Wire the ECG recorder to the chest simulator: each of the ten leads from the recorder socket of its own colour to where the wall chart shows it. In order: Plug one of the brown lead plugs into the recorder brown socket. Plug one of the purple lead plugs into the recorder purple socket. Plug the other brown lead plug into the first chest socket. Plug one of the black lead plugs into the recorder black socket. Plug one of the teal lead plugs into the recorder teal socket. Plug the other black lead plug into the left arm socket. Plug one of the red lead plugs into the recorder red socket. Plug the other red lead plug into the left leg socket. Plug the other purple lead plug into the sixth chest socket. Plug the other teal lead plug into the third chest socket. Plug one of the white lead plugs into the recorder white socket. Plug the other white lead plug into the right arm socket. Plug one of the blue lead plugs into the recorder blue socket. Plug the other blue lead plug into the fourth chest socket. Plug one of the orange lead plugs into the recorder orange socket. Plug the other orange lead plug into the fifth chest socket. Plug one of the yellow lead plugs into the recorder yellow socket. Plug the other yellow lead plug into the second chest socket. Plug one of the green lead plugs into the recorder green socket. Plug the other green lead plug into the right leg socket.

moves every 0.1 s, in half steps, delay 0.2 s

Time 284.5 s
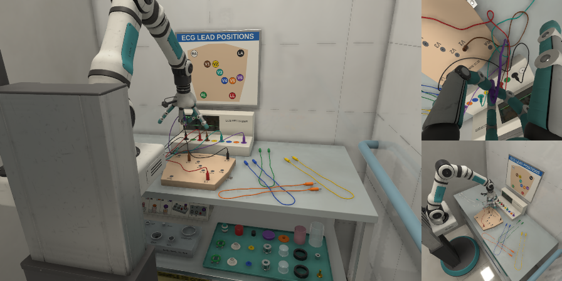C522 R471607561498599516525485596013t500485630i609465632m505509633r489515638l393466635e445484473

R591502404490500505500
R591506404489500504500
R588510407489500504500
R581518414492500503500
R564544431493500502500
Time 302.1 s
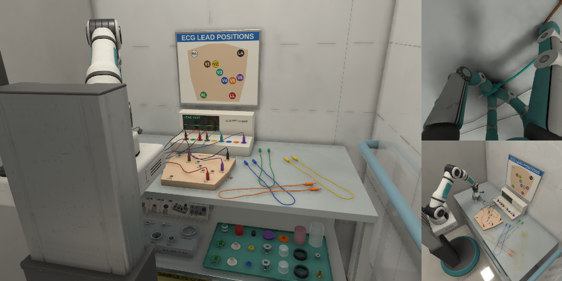C522 R395649568500600500503500400009t500488630i607465634m507511631r493511631l399467639e412508501

R503376500498508499500i494502504l502501501
R511378509498530499500i494502504l502501501
R521392521500554500500i497501502l504501502
R527428533500574500500i496501503
R528466538499584502500
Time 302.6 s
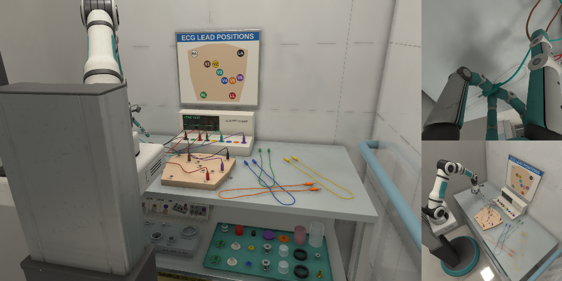C522 R396619570500600500487500401009t500488630i598468641m507511631r493511631l403469642e416494489

R529492540497588500500i498500501l503501501
R529496543500588500500i503499498l503501501
R530498542501588498500
R530498542500588500500l502501501
R530498542500588500500
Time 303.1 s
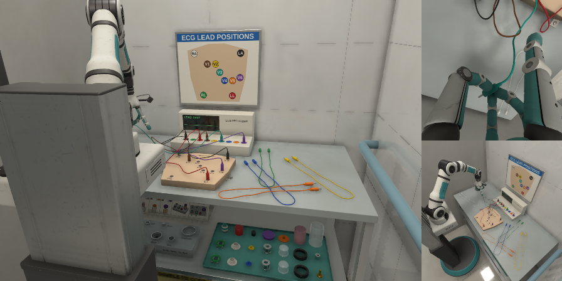C522 R403612582500600500421500439009t500488630i596469643m507511631r493511631l409470644e419499495

R530498542500590500500
R529496543501590498500
R529496543501588498500
R529498543502588501500
R529498543502588501500
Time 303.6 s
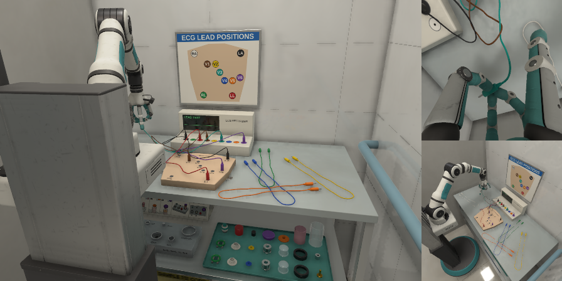C522 R411612594500600500401500517009t500488630i600468640m507511631r493511631l411471645e421507502

R533496544502588504500
R536494550502586510500
R544494559504580520500
R552492566511576528500
R555492568519572533500
